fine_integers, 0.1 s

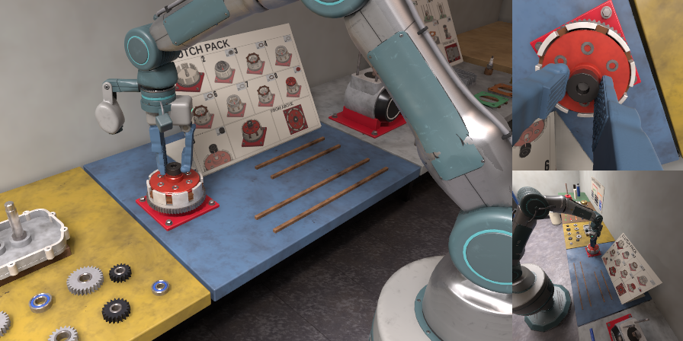R 629 129 96, -1 0 -100, 73 68 0, 30. Base. Camera -58 589 584, 59 -62 -52, -72 -69 1
62943,12906,9595,-12510,-28725,14,3012,0,0,0

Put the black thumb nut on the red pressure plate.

63101,12173,9460,-19706,-24370,59,2037,-6,1,2
